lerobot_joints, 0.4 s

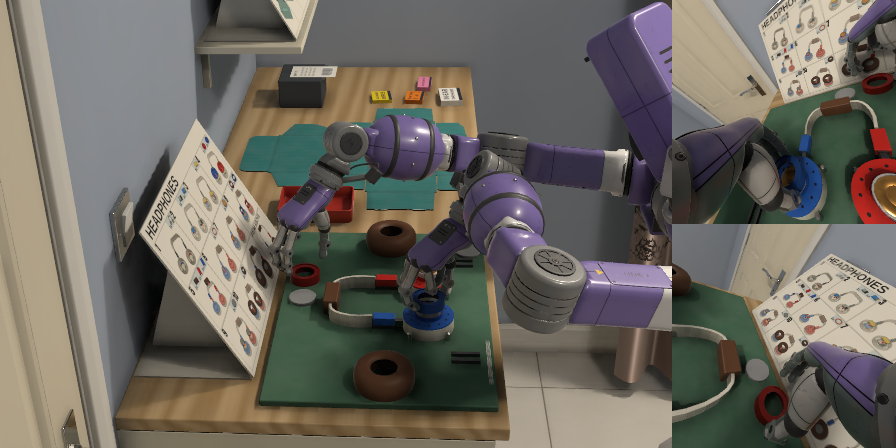R joints 123 12 -65 32 86 -68 -27, 738 -83 55, 3 3 -100, 73 68 5, 67, tips 15 6 125, 24 88 126, 6 88 125, -10 40 66. L joints 135 24 -87 108 69 -112 113, 520 62 74, 3 2 -100, -81 -59 -4, 47, tips 16 -15 124, 24 -76 125, 6 -77 125, -10 -43 56. Torso joints 358. Base. Camera 537 1467 988, 8 -87 -48, -100 -8 -3
{"right_j1.pos": 122.7, "right_j2.pos": 11.8, "right_j3.pos": -64.9, "right_j4.pos": 31.9, "right_j5.pos": 86.0, "right_j6.pos": -68.3, "right_j7.pos": -26.8, "right_grip.pos": 70, "right_thumb_x.pos": 15.0, "right_thumb_y.pos": 5.9, "right_thumb_z.pos": 124.5, "right_index_x.pos": 23.9, "right_index_y.pos": 87.6, "right_index_z.pos": 125.6, "right_middle_x.pos": 6.2, "right_middle_y.pos": 87.9, "right_middle_z.pos": 125.4, "right_ring_x.pos": -9.8, "right_ring_y.pos": 40.2, "right_ring_z.pos": 66.1, "left_j1.pos": 135.3, "left_j2.pos": 23.6, "left_j3.pos": -87.3, "left_j4.pos": 107.8, "left_j5.pos": 68.8, "left_j6.pos": -112.4, "left_j7.pos": 112.7, "left_grip.pos": 49, "left_thumb_x.pos": 15.6, "left_thumb_y.pos": -14.8, "left_thumb_z.pos": 124.3, "left_index_x.pos": 23.7, "left_index_y.pos": -76.3, "left_index_z.pos": 125.3, "left_middle_x.pos": 6.5, "left_middle_y.pos": -76.9, "left_middle_z.pos": 125.2, "left_ring_x.pos": -9.8, "left_ring_y.pos": -42.9, "left_ring_z.pos": 55.6, "t1.pos": 357.8, "forward.pos": 0.0, "left.pos": 0.0, "turn_left.pos": 0.0}

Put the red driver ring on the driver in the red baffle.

{"right_j1.pos": 121.7, "right_j2.pos": 12.7, "right_j3.pos": -64.9, "right_j4.pos": 33.5, "right_j5.pos": 85.6, "right_j6.pos": -67.8, "right_j7.pos": -26.3, "right_grip.pos": 70, "right_thumb_x.pos": 15.0, "right_thumb_y.pos": 6.0, "right_thumb_z.pos": 124.5, "right_index_x.pos": 23.9, "right_index_y.pos": 87.4, "right_index_z.pos": 125.6, "right_middle_x.pos": 6.1, "right_middle_y.pos": 87.6, "right_middle_z.pos": 125.4, "right_ring_x.pos": -9.8, "right_ring_y.pos": 40.3, "right_ring_z.pos": 65.3, "left_j1.pos": 138.4, "left_j2.pos": 23.4, "left_j3.pos": -90.8, "left_j4.pos": 107.9, "left_j5.pos": 71.3, "left_j6.pos": -109.9, "left_j7.pos": 114.6, "left_grip.pos": 33, "left_thumb_x.pos": 16.2, "left_thumb_y.pos": -29.8, "left_thumb_z.pos": 122.4, "left_index_x.pos": 22.9, "left_index_y.pos": -69.2, "left_index_z.pos": 124.3, "left_middle_x.pos": 6.3, "left_middle_y.pos": -69.5, "left_middle_z.pos": 123.2, "left_ring_x.pos": -9.8, "left_ring_y.pos": -42.1, "left_ring_z.pos": 56.1, "t1.pos": 354.4, "forward.pos": 0.0, "left.pos": 0.1, "turn_left.pos": 0.0}
